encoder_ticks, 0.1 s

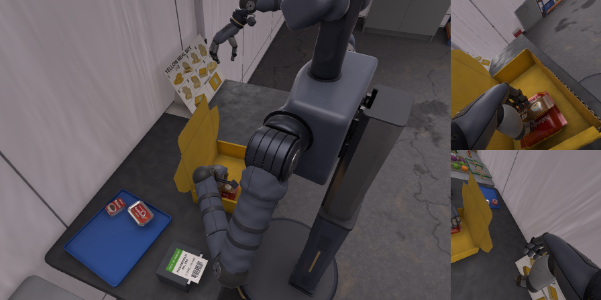R joints 128 67 -124 110 -69 52 172, 501 -260 1151, -5 2 -100, 72 70 -2, 45, tips 15 17 124, 21 77 125, 4 77 125, -12 77 121, -28 79 109. L joints -2 34 -35 118 50 -63 -39, 317 82 813, 0 -4 -100, -22 98 -4, 29, tips 15 -23 124, 21 -67 125, 4 -68 125, -13 -67 122, -28 -64 110. Torso joints 779. Base. Camera -77 636 1759, 38 -56 -73, -85 -53 -3
3501,2814,641,3298,1260,2636,4007,45,15,17,124,21,77,125,4,77,125,-12,77,121,-28,79,109,2022,2435,1650,3389,2612,1335,1602,29,15,-23,124,21,-67,125,4,-68,125,-13,-67,122,-28,-64,110,779,0,0,2048

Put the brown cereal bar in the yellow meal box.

3501,2814,641,3299,1260,2636,4008,45,16,18,124,21,77,125,4,76,125,-12,77,121,-28,79,109,2022,2435,1650,3389,2612,1336,1601,14,14,-29,123,21,-64,125,4,-66,125,-12,-66,122,-28,-64,110,779,0,0,2048
